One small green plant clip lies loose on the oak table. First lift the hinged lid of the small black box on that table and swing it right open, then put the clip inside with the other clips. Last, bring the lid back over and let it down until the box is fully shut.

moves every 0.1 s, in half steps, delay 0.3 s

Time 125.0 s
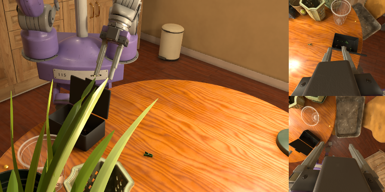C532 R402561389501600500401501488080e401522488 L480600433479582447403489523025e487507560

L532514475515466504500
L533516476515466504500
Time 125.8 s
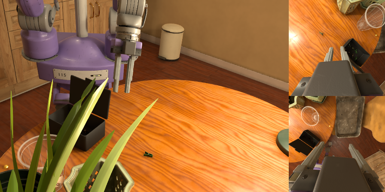C532 R402561389501600500401501488080e401522488 L494606421496592461406483470023e488507539

L531526476515466504500
L531526476515468504500
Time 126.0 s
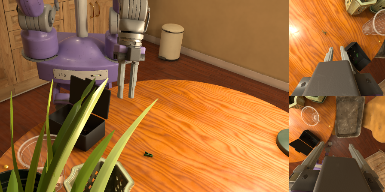C532 R402561389501600500401501488080e401522488 L497608419499594466411483458023e489508533

L531524476516468506500
L529522478516468506500
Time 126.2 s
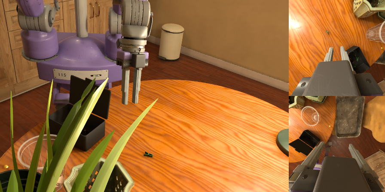C532 R402561389501600500401501488080e401522488 L501611416501596471417484446023e489509527

L529522478515468504500
L531522476515468504500
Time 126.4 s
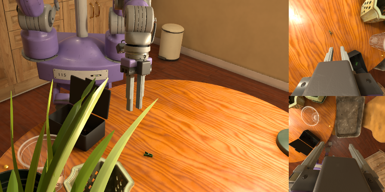C532 R402561389501600500401501488080e401522488 L504614413503597477425486435023e490511520

L529530475513468506500
L528540476513466506500
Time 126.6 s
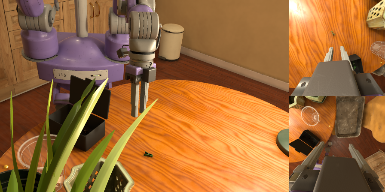C532 R402561389501600500401501488080e401522488 L507617411503599483434489426023e492513514

L525556479513470503500
L521572484510478503500
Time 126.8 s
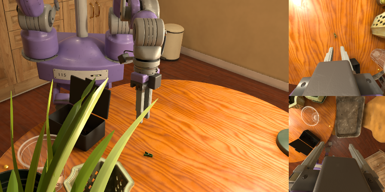C532 R402561389501600500401501488080e401522488 L511619408503599489444493418023e493516508

L513570490506486502500
L505554497
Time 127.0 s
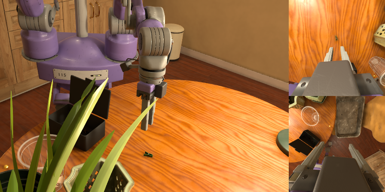C532 R402561389501600500401501488080e401522488 L514623405502600494455496411023e495520501

L500530500
L500510500
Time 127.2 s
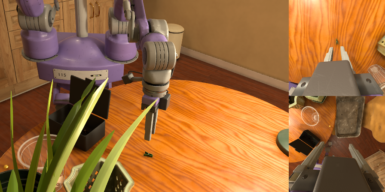C532 R402561389501600500401501488080e401522488 L516631403501600499463499407023e497525495

L500502500
hold
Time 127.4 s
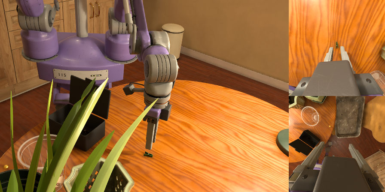C532 R402561389501600500401501488080e401522488 L517638403500600500466500406023e498528492

hold
L499506502
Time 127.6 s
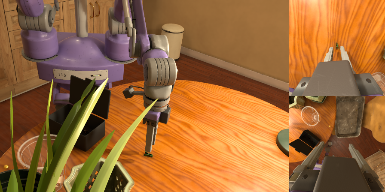C532 R402561389501600500401501488080e401522488 L517639403500600500466500406023e498528491

L499514502
L497524500
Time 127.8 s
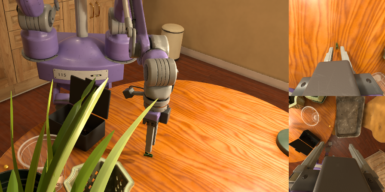C532 R402561389501600500401501488080e401522488 L517639403500600500466500406023e498528491

L494532500
L494530500
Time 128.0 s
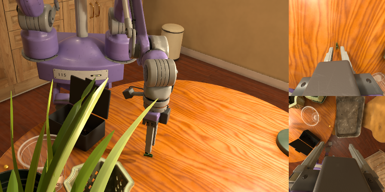C532 R402561389501600500401501488080e401522488 L517640403500600500466500406023e498528491

L496524502
L497516503
